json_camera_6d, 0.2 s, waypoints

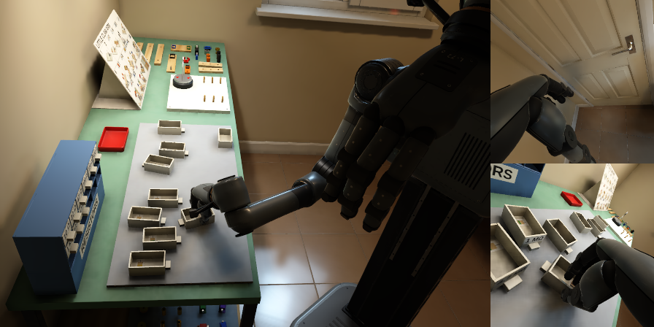R -123 143 1050, -15 73 67, -45 -65 61, 13, tips 17 32 123, 25 61 125, 6 61 124, -13 40 67. L 135 11 390, -10 79 61, 75 -34 57, 96, tips 17 13 122, 29 -106 123, 6 -107 125, -18 -107 121. Camera 812, 11 -79 -61
{"right": {"position": [-0.123, 0.143, 1.050], "rotation": [-0.879, 0.215, -0.426, -0.454, -0.652, 0.608], "gripper": 0.013, "thumb": [0.017, 0.032, 0.123], "index": [0.025, 0.061, 0.125], "middle": [0.006, 0.061, 0.124], "ring": [-0.013, 0.040, 0.067]}, "left": {"position": [0.135, 0.011, 0.390], "rotation": [-0.655, -0.514, 0.554, 0.749, -0.339, 0.570], "gripper": 0.096, "thumb": [0.017, 0.013, 0.122], "index": [0.029, -0.106, 0.123], "middle": [0.006, -0.107, 0.125], "ring": [-0.018, -0.107, 0.121]}}

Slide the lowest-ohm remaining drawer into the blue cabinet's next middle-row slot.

{"right": {"position": [-0.125, 0.152, 1.058], "rotation": [-0.878, 0.211, -0.429, -0.455, -0.646, 0.613], "gripper": 0.005, "thumb": [0.017, 0.036, 0.123], "index": [0.024, 0.055, 0.125], "middle": [0.006, 0.056, 0.124], "ring": [-0.013, 0.040, 0.066]}, "left": {"position": [0.135, 0.012, 0.390], "rotation": [-0.655, -0.514, 0.555, 0.749, -0.339, 0.569], "gripper": 0.096, "thumb": [0.017, 0.013, 0.122], "index": [0.029, -0.106, 0.123], "middle": [0.006, -0.107, 0.125], "ring": [-0.018, -0.107, 0.121]}}
